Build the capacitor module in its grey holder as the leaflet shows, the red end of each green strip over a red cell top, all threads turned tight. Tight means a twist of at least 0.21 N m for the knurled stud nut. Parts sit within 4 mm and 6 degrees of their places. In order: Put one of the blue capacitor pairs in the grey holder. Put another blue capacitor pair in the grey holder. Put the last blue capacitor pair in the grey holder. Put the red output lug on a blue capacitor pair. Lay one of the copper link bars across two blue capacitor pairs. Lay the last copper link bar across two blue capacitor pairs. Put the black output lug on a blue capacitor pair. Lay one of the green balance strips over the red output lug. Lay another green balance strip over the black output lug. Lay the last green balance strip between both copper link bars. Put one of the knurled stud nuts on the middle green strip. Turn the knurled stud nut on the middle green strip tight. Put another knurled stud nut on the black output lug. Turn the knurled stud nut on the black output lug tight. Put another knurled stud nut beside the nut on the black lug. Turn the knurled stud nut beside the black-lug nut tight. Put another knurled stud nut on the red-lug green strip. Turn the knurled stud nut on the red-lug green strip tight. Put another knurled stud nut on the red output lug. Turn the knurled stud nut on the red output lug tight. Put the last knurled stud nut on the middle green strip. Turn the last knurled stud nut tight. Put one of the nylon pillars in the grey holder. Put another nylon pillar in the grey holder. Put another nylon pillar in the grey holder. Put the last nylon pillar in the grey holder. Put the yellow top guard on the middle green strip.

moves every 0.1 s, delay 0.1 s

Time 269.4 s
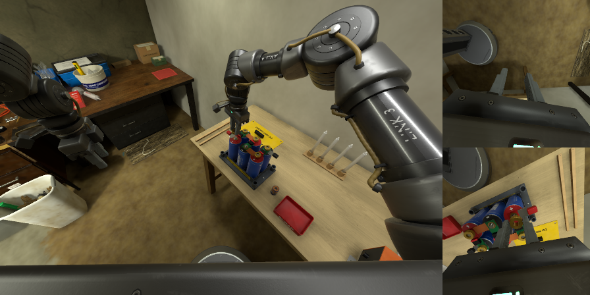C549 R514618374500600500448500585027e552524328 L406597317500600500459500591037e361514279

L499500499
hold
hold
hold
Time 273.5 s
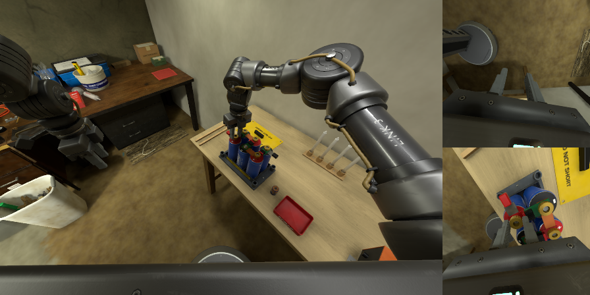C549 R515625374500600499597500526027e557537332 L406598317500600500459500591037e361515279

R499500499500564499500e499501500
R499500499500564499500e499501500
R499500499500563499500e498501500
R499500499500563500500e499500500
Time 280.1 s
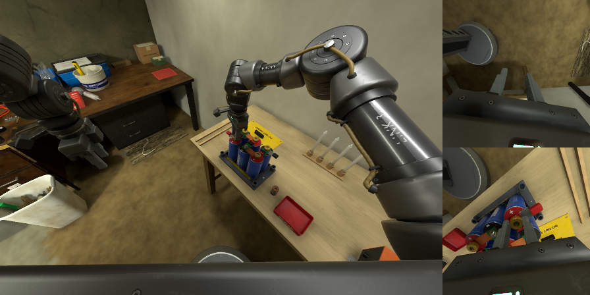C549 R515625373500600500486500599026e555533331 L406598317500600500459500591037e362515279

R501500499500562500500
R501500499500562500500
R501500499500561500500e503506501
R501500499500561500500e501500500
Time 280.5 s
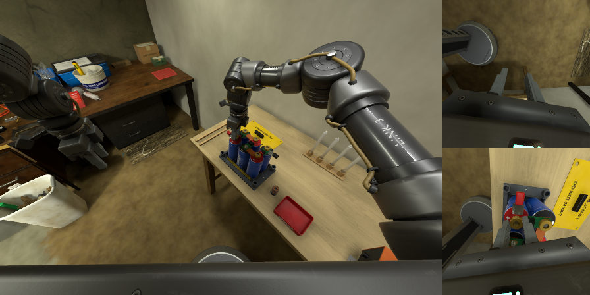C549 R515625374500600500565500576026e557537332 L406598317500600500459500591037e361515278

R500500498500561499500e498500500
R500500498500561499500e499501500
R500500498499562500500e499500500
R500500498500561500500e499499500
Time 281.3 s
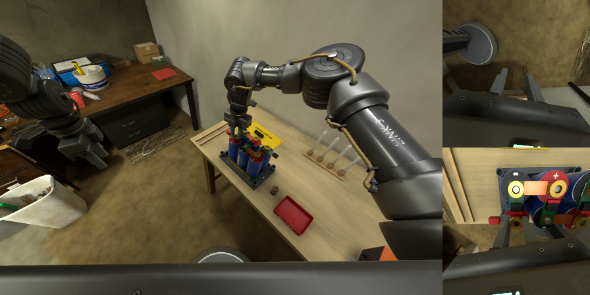C549 R516625374500600500566500425026e557537332 L406597317500600500459500591037e361514279

R499500499500562500500e499500500
R499500499500562500500e499501500
R499500499500561500500e499501500
R499500499500561500500e499500500
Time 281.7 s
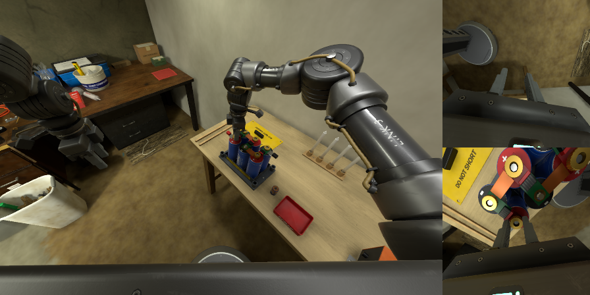C549 R516625374500600500487500401026e557537332 L406598317500600500459500591037e361515279

R499500500500561500500e500500500
R499500500500561500500e500501500
R499500500500561500500e500501500
R499500500500562500500e500501500
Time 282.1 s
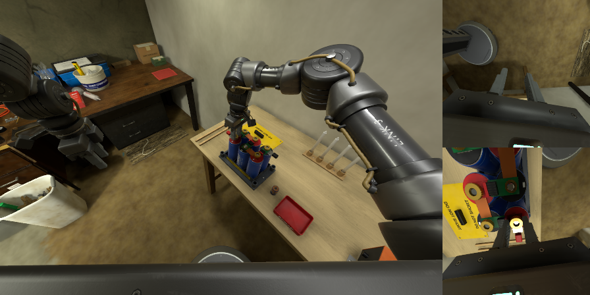C549 R515625373500600500417500444026e557538332 L406598317500600500459500591037e361515279

R499500500500549500500
R500500501500527500500
hold
R500500501
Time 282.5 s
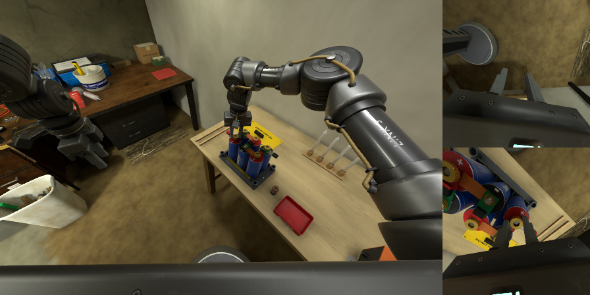C549 R515625373500600499400500496026e557539332 L406597317500600500459500591037e361515279

hold
R500500501501500500510
R500500501501500500509
hold
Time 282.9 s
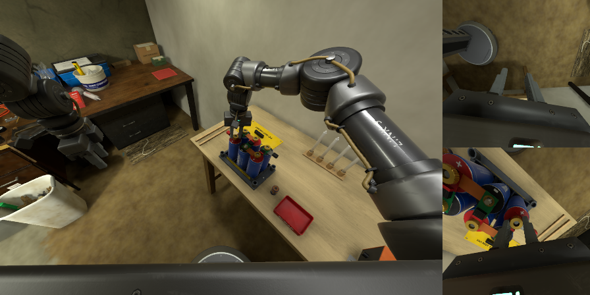C549 R515625374500600500400500496034e557539332 L406597317500600500459500591037e361515279

R500500500
R500500499500496500500
R500499499500476500500
R501498500500454500500
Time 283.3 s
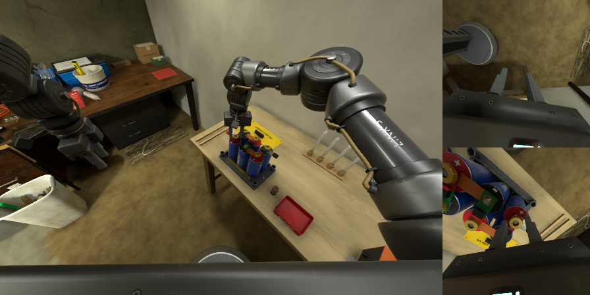C549 R515625373500600500400500492035e557538332 L406598317500600500459500591037e361515279

R500499500500441500500
R500500499499439500500e494486497
R500500500500439500500
R501499500500438500500
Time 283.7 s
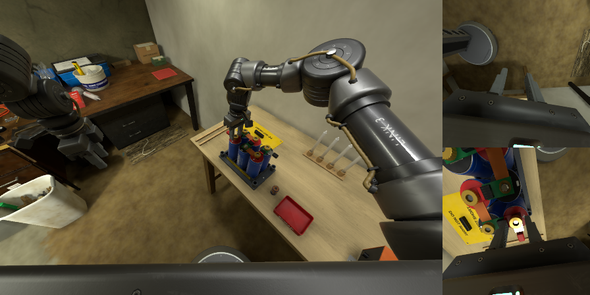C549 R515625373500600499436500423035e555533331 L406598317500600500459500591037e361515279

R500499500500439501500
R500499500500439500500e498496499
R500500500500439500500e500501500
R500501500500438500500e501501500
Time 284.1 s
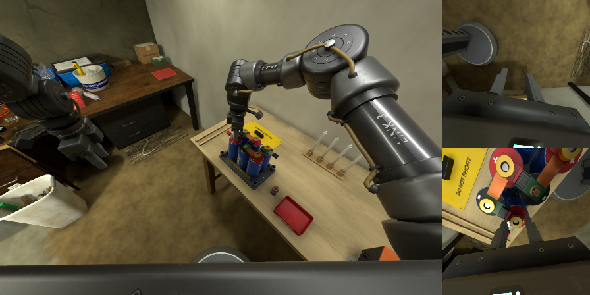C549 R515625374500600500516500401035e554531330 L406598317500600500459500591037e361515279

R501500500500439500500e500500500
R500499500500439500500e500500500
R500500499500439500500e500500500
R500500500500439501500e501499500
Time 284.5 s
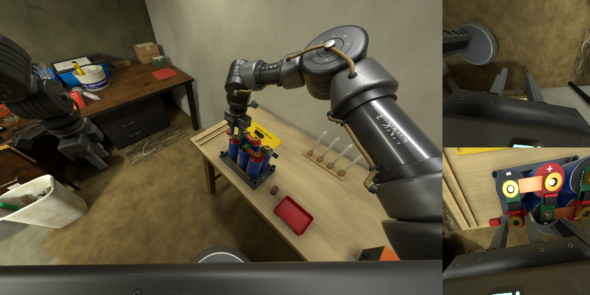C549 R515625374500600500585500447035e554531330 L406598317500600500459500591037e361515279

R500500500500439500500e500500500
R501500500500438500500e501500500
R500500499500439500500e499502501
R500500500500439500500
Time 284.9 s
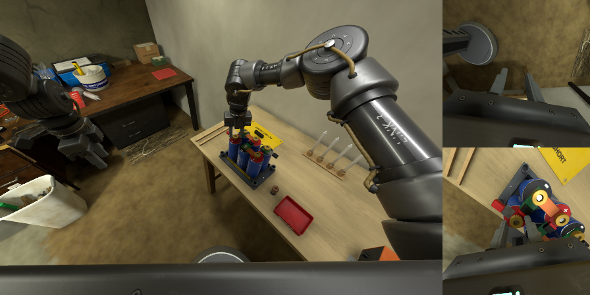C549 R515625373500600500596500530035e555530330 L406598317500600500459500591037e361515279

R500500500500439500500e499500500
R500500500499438500500e500502500
R500500500499439501500e502503501
R500500500500438501500e500499500
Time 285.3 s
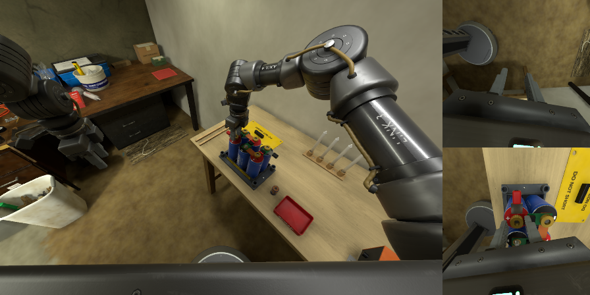C549 R515625374501600499541500591035e554531330 L406598317500600500459500591037e361515279

R501500500500438500500e501498499
R501499500500438500500e498500500
R500499500500439500500
R499500499500443501500
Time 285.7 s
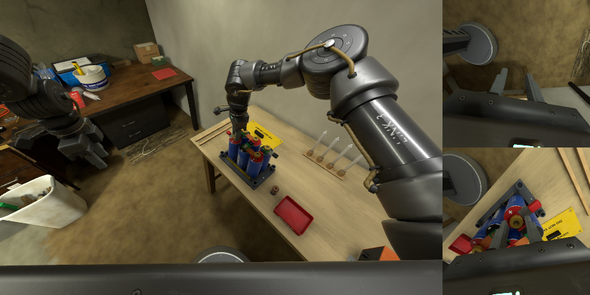C549 R515625374500600500458500591035e554530330 L406598317500600500459500591037e361515279

R500500499500462500500
hold
hold
hold
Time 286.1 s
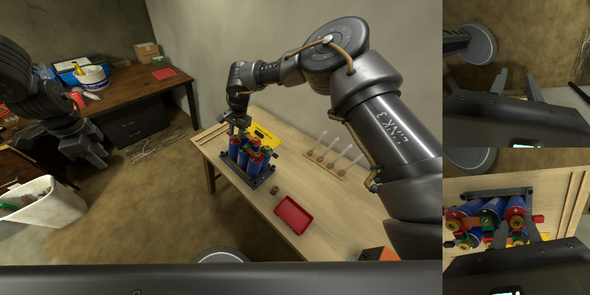C549 R515625373500600500423500564035e553527329 L406598317500600500459500591037e361515279

R500500500500500500465
hold
hold
hold
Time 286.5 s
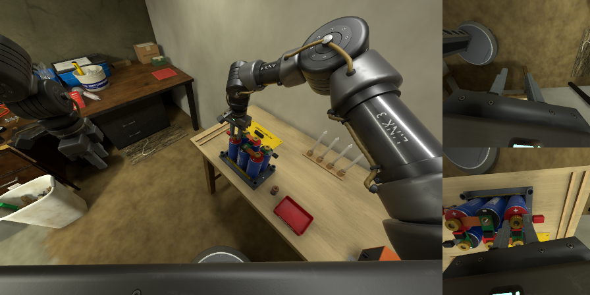C549 R515625373500600500423500564027e553527329 L406598317500600500459500591037e361515279

R500500500500504500500
R500500500500524500500
R500500500500546500500
R500500500500559500500
R500500500500561500500
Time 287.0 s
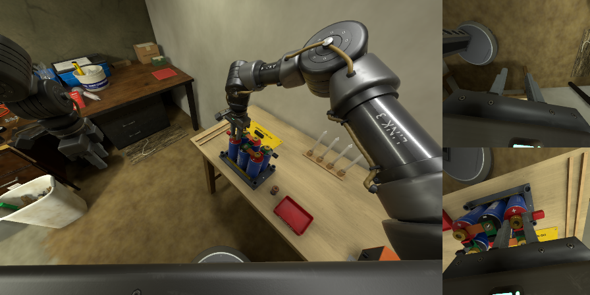C549 R515625374501600500455500589027e554531330 L406598317500600500459500591037e361515279

R500500500500561500500
R500500500500561500500
R500500500500561500500
R500500500500561500500e504507501
